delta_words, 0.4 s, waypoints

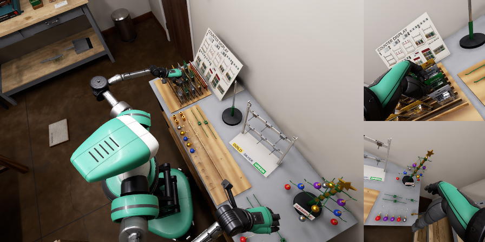R 140 868 101, 0 100 0, 99 0 12, 96, tips 15 -12 123, 21 106 124, 4 106 125, -13 107 122, -28 104 102. L -157 1157 966, 22 97 -4, -89 18 -42, 16, tips 15 -31 125, 24 -62 125, 6 -63 126, -10 -40 66, -22 -39 60. Base. Camera 1301, -11 86 50, 99 13 0

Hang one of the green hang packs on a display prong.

R right 0 L right 16 down 16 away 7 open 1t500500500i500500500m500500500r500500501l500500500
